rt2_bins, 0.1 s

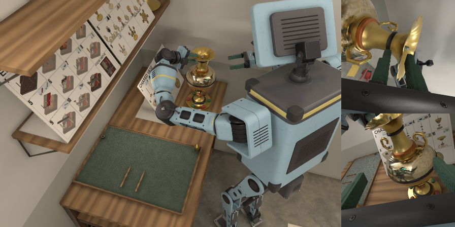R 462 -96 324, 53 81 -25, 79 -58 -20, 110. L 557 87 366, 2 -92 -39, -3 -39 92, 24. Base. Camera -439 818 1274, 58 -34 -74, -51 -86 -1

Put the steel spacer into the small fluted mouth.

0 128 128 128 128 128 128 1 127 137 131 128 128 128 199 128 128 128
